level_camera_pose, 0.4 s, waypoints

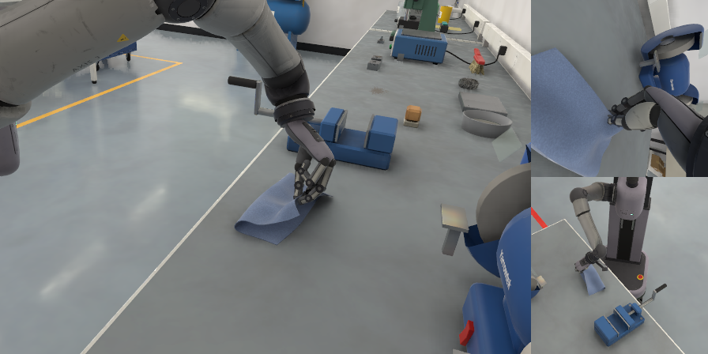R 86 336 613, -24 94 -24, 86 9 -50, 0, tips 12 34 105, 21 41 105, 5 44 108, -8 36 47. Camera 1197, 4 45 89, 100 -8 0
R522584403476594476586509450000t500500500i500500500m500500500r500500500

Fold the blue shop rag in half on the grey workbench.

R521584403478595479587510452000t501515494i497492497m500489494
